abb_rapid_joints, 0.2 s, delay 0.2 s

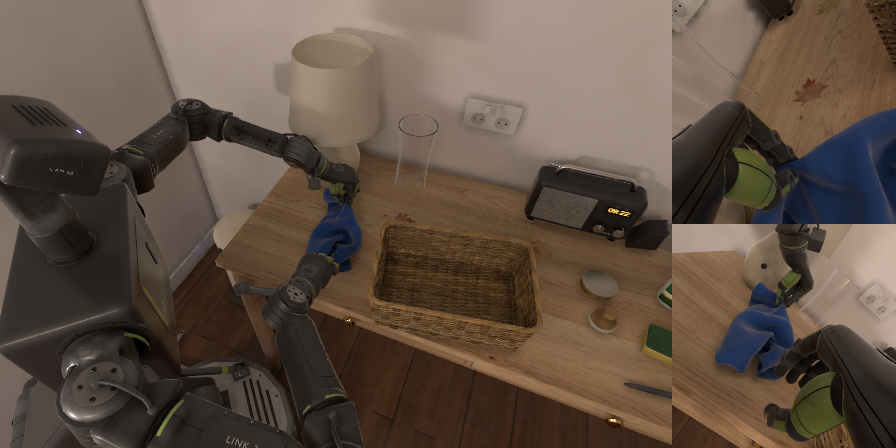R joints 79 41 -97 132 -154 47 -118, 392 15 100, 22 26 -94, 59 73 34, 30, tips 15 24 124, 21 69 125, 4 70 125, -13 70 121, -28 72 109. L joints 80 57 -90 100 52 -49 49, 574 256 68, 10 -2 -99, -98 14 -10, 0, tips 14 -35 123, 22 -48 125, 5 -48 126, -13 -47 121, -28 -49 109. Torso joints 330. Camera 263 -506 863, 23 64 -73, 93 -36 -3
T_ROB_R: MoveAbsJ [79.4,41.5,-97.0,131.7,-153.5,46.8,-118.0], vmax, fine, tool0;
T_ROB_R: g_MoveTo 30.2;
T_ROB_R: Set_thumb [14.8,24.1,124.1];
T_ROB_R: Set_index [21.2,68.8,125.3];
T_ROB_R: Set_middle [3.9,69.9,125.2];
T_ROB_R: Set_ring [-12.7,70.1,121.4];
T_ROB_R: Set_little [-27.6,71.7,109.4];
T_ROB_L: MoveAbsJ [79.8,56.8,-90.3,99.6,52.1,-49.0,48.8], vmax, fine, tool0;
T_ROB_L: g_MoveTo 0.0;
T_ROB_L: Set_thumb [13.8,-35.5,122.7];
T_ROB_L: Set_index [21.6,-47.8,124.8];
T_ROB_L: Set_middle [4.9,-47.5,125.7];
T_ROB_L: Set_ring [-12.6,-46.6,121.4];
T_ROB_L: Set_little [-28.0,-49.0,108.8];
Set_torso [330.4];

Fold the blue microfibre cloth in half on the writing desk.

T_ROB_R: g_MoveTo 29.9;
T_ROB_R: Set_thumb [14.7,24.1,124.0];
T_ROB_R: Set_index [21.1,68.9,124.9];
T_ROB_R: Set_ring [-12.7,70.2,121.5];
T_ROB_R: Set_little [-27.6,71.6,109.4];
T_ROB_L: MoveAbsJ [81.3,57.1,-88.9,102.6,51.0,-52.7,51.6], vmax, fine, tool0;
T_ROB_L: Set_thumb [20.7,-69.8,104.4];
T_ROB_L: Set_index [17.9,-26.5,113.0];
T_ROB_L: Set_middle [5.0,-35.6,118.6];
T_ROB_L: Set_ring [-12.6,-47.5,121.6];
T_ROB_L: Set_little [-27.7,-49.4,108.7];
